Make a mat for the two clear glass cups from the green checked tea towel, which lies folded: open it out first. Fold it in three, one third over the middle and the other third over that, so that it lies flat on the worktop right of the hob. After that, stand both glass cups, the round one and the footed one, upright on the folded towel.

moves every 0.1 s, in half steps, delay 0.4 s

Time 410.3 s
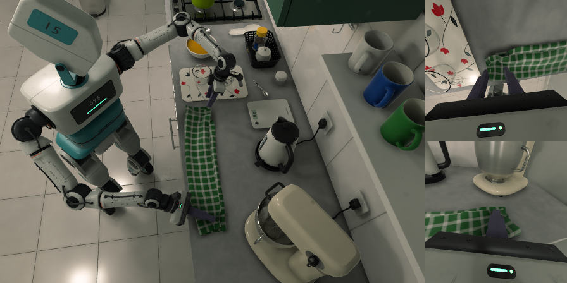C560 R518803331589541481479500402000e384782348 L508784470476597498508500400045e477721530

R511504470
R512502468
R510502467
R507496469
R504484472
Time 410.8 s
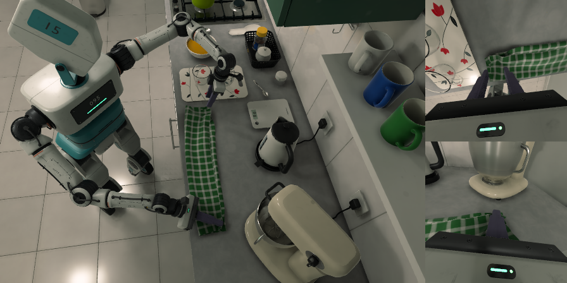C560 R524804325589541481479500402000e390776349 L508784470476597498508500400045e477721530

R502470477
R497464484501498504500
R490460492501496509500
R478466503502492518500
R469474510503488527500
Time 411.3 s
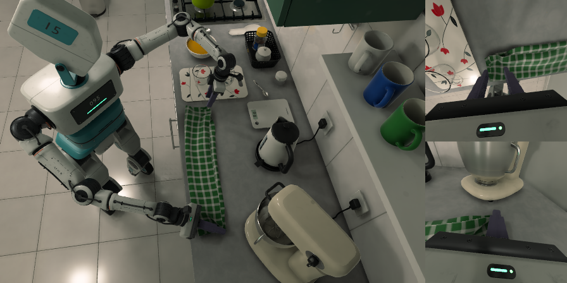C560 R526802317589541481479500402000e393769347 L508784470476597498508500400045e477721530

R465480515504486531500
R462480516503484533500
R462480516503484533500
R463480514504486531500
R470484512504488525500
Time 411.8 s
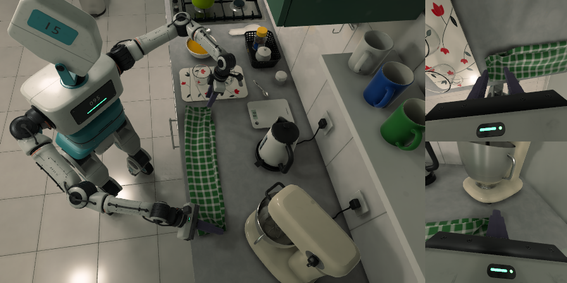C560 R521793317583554488486499401000e392761341 L508784470476597498508500400045e477721530

R480488510502492518500
R490496505500496511500
hold
R500500500
hold
